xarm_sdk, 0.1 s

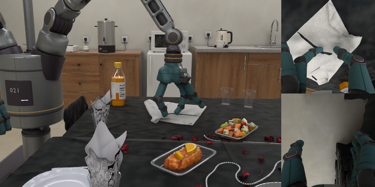R 742 125 48, 0 0 -100, 0 100 0, 202, tips 0 -119 232, 37 116 235, 0 116 235, -37 116 235. L 290 826 -9, 1 -1 -100, 56 -83 1, 42, tips 0 36 232, 37 -161 210, 0 -33 234, -37 -164 207. Camera 1581 775 364, -97 -7 -22, -8 100 0
right.set_servo_cartesian([741.6, 125.3, 48.3, -179.9, -0.1, -180.0])
right.set_gripper_position(850)
right.move_thumb(0.0, -119.0, 232.1)
right.move_index(36.8, 116.4, 234.7)
right.move_middle(0.0, 116.4, 234.7)
right.move_ring(-36.8, 116.4, 234.7)
left.set_servo_cartesian([290.4, 826.1, -8.8, 179.2, 0.1, 34.3])
left.set_gripper_position(175)
left.move_thumb(0.0, 36.5, 232.1)
left.move_index(36.8, -160.8, 209.8)
left.move_middle(0.0, -33.4, 234.2)
left.move_ring(-36.8, -164.3, 206.5)

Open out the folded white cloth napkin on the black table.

right.set_servo_cartesian([741.6, 125.3, 48.4, -180.0, -0.1, -180.0])
left.set_servo_cartesian([291.2, 825.7, -10.2, 179.0, 0.2, 34.2])
left.move_thumb(0.0, 35.0, 232.1)
left.move_index(36.9, -165.3, 205.4)
left.move_middle(0.0, -33.0, 235.2)
